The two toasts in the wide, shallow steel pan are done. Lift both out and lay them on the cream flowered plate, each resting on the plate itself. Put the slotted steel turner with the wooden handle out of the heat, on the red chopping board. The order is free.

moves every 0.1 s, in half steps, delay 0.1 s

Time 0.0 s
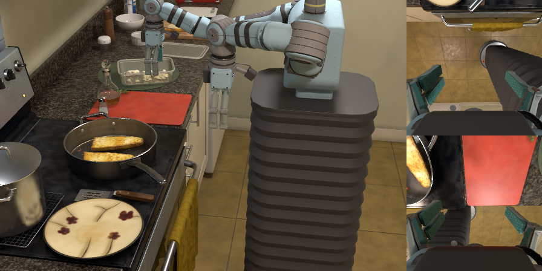C530 R455710743500600499517501599120e512672734 L511684594502600501516499599120e556618555

hold
L500500502
L499502506504496500500
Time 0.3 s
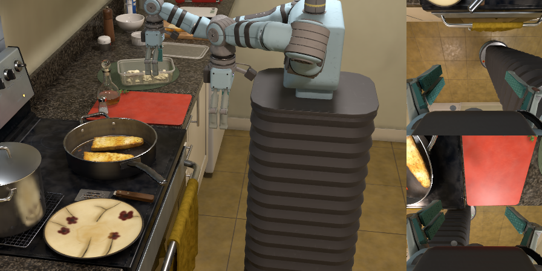C530 R455710743500600499517501599120e512672734 L511684594502600501516499599120e556618555

L495502514510492501500
L490504525518488502500
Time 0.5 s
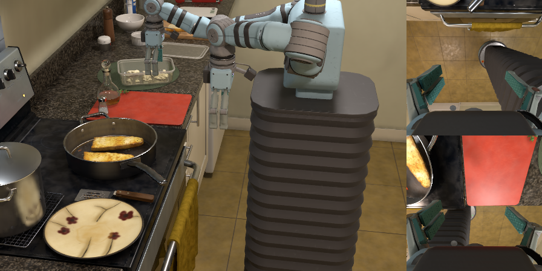C530 R455710743500600499516501599120e512672734 L511684595502600503514497599120e556618555

L485506535526484502500
L482506548532478499500
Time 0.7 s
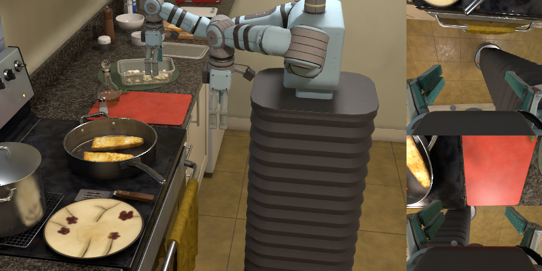C530 R455710743500600499516501599120e512672734 L510685598500599511509489599120e555621554

L479502556540472496500
L474496565548466496500
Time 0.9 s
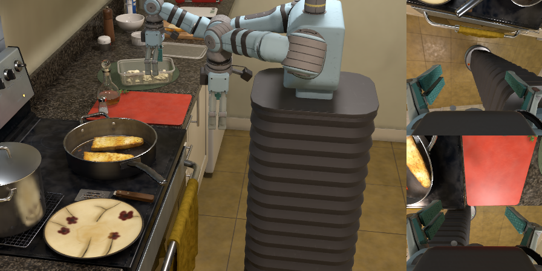C530 R455709742500600499516501599120e512672734 L508685603500597522500478597120e554624552

L469488575555462491500
L465480580561460486500
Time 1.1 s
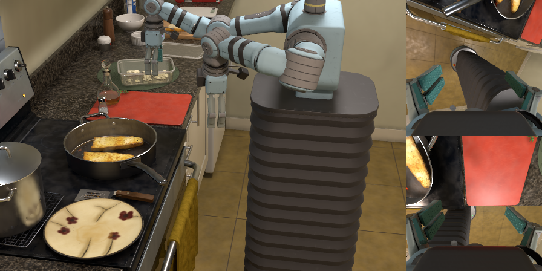C530 R455710743500600499516501599120e512672734 L505685611498592540487460591120e553632550

L457468582566456480500
L453456581574454473500e478596496
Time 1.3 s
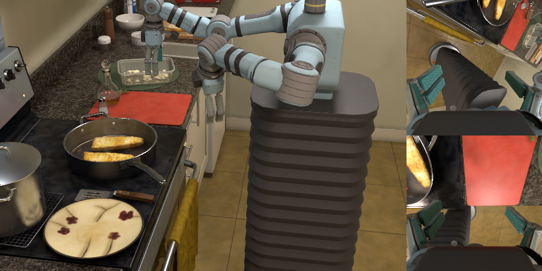C530 R455710742500600499516501599120e512672734 L501682619495580559471442576120e551640548

L447444577581452462500
L442432570586456454500e473628513
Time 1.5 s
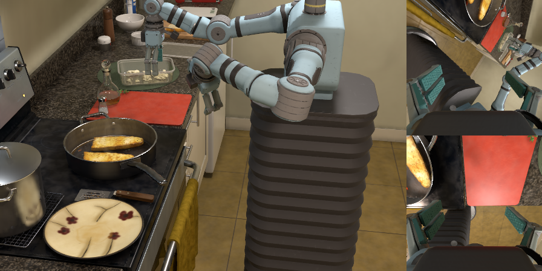C530 R455710742500600499516501599120e512672734 L496678627492562578452429551120e549649548

L433422556593458445500e472624527
L425418541599462437500
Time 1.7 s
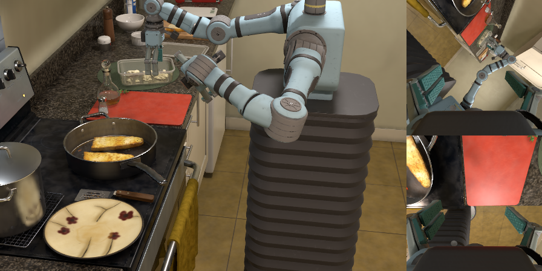C530 R455709742500600499516501599120e512672734 L490670634487536592433429519120e546662549

L422422523602470426500
L416424506607478418500
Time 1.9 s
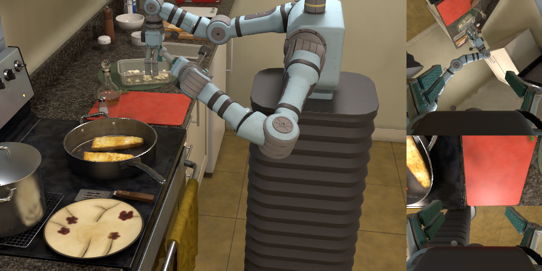C530 R455710742500600499516501599120e512672734 L482662637480506598416447486120e543676553

L409438488612488411500
L403460475616498409500
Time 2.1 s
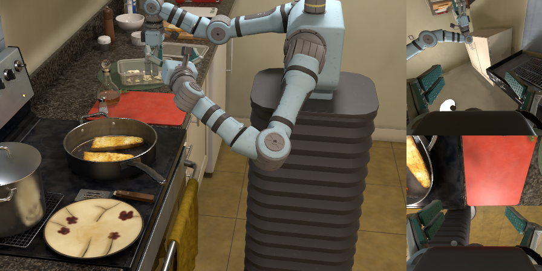C530 R455710742500600499516501599120e512672734 L473654637471474592407486466120e540689560

L399484469620510407500
L395512469626520402500
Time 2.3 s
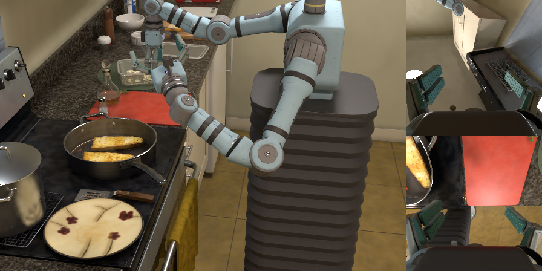C530 R455710742500600499516501599120e512672734 L463650634459450576409531472120e538700570

L394538478632532402500
L394544482647540398500
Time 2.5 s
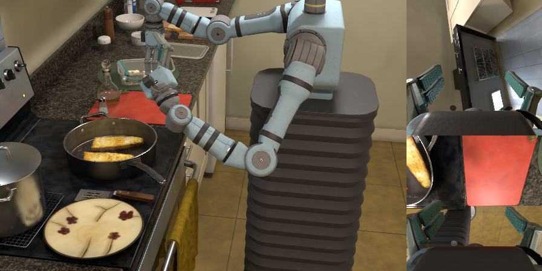C530 R455710742500600499516501599120e512672734 L452652631445436553426567505120e536710584

L411526488646546402500
L434514508632552410500
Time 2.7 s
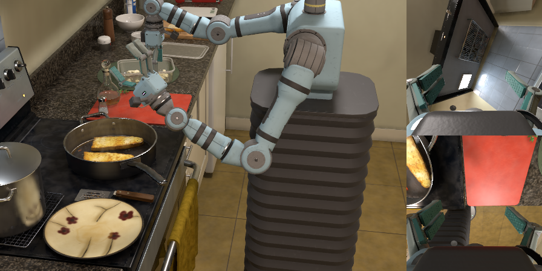C530 R455710742500600499516501599120e512672734 L441656629429436528457572554120e535717599

L464510545613560415500
L488510589597570419500
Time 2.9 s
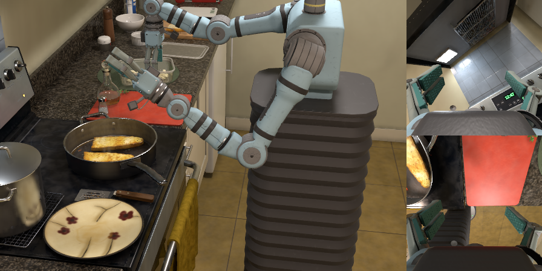C530 R455710743500600499516501599120e512672734 L434657630415450517491545589120e533718609

L499512599591566421500
L495516573584544428500
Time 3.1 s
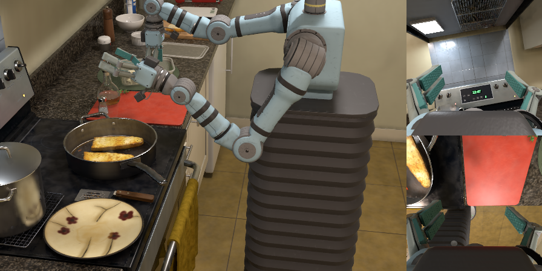C530 R455710742500600499516501599120e512672734 L433658640409467525523508597120e531718617

L483518536580518434500
L480520506577498441500
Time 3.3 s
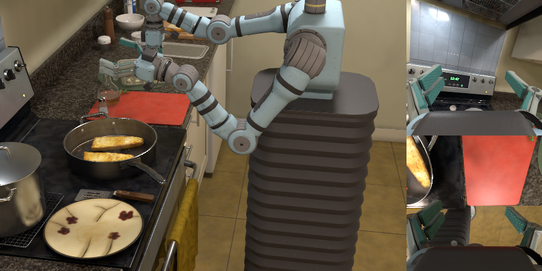C530 R455710743500600499516501599120e512672734 L432660647406482529533471590120e528716624

L479528492577486441500
L478550484573472437500
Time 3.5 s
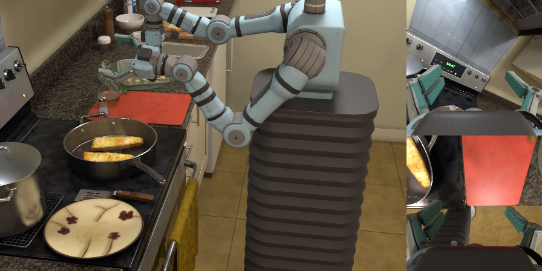C530 R455710743500600499516501599120e512672734 L430663647403495523521440577120e524713629

L472590478562454426500
L476630482535446417500
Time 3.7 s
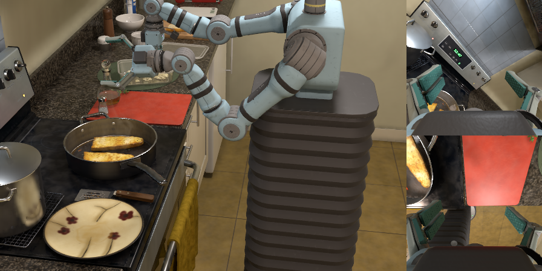C530 R455710742500600499516501599120e512672734 L427669645402514513496419559120e521709634

L494638501495462418500
L511620529459498423500
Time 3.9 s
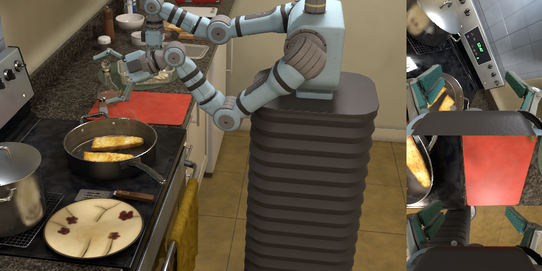C530 R455709742500600499516501599120e512672734 L425684644409542499462420547120e518705640

L520590548444536433500
L525564552449556444500
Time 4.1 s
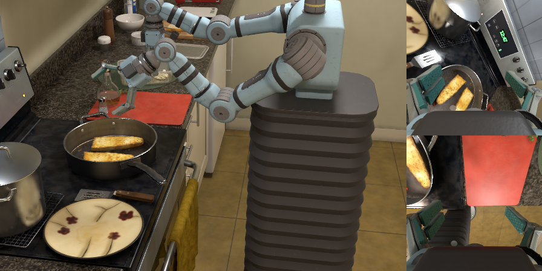C530 R455710743500600499516501599120e512672734 L426696648424564493446443562120e515700644

L526546546458558456500
L526538540466558463500
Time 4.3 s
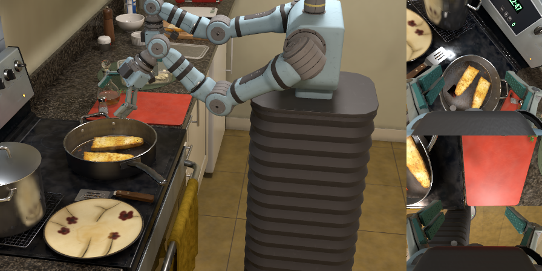C530 R455710743500600499516501599120e512672734 L428702654436577495453465581120e513695647

L525532534473554468500
L525524530477548472500
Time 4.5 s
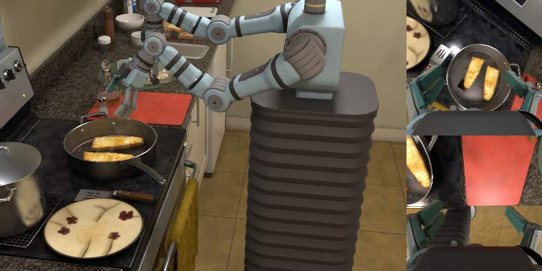C530 R455710743500600499516501599120e512672734 L431706658446584498467481593120e511693648

L522520526482542478500
L520516520488536481500
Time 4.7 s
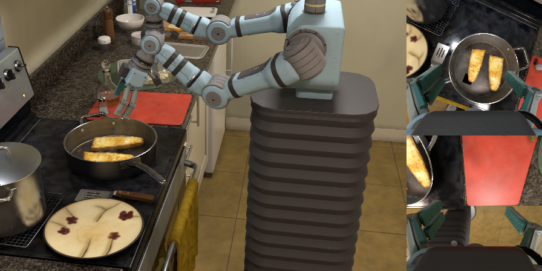C530 R455710742500600499516501599120e512672734 L433708661454589499482492598120e510690648

L515510513491528485500
L513506509493520489500
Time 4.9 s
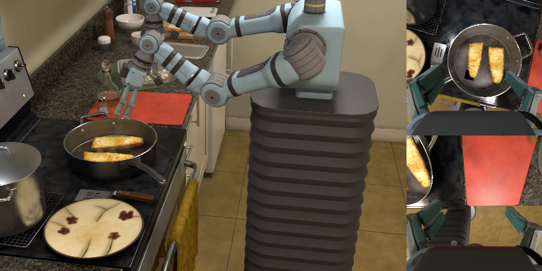C530 R455710743500600499516501599120e512672734 L435710663459591501494497600120e509689649

L509504505497510492500
L504502502500504496500
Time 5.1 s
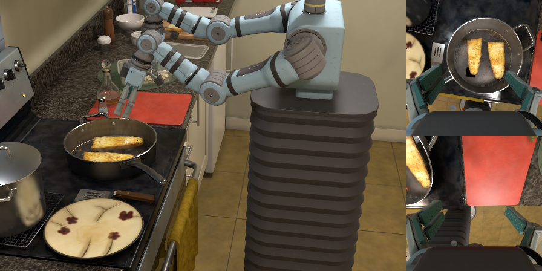C530 R455710743500600499516501599120e512672734 L436711664463593501500499600120e509688649

hold
hold
